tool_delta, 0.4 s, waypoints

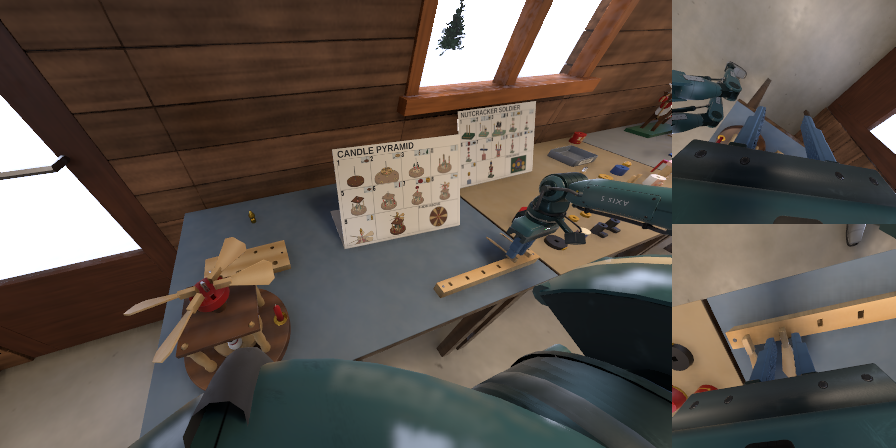R 503 486 400, 4 100 -4, -94 2 -34, 22. L -543 262 36, 1 100 0, -73 0 68, 51. Base. Head -20 43. Camera 547, 0 69 73, 100 0 0

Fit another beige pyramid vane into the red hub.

R500500516500501501500 L500500500 B500500500 E499500
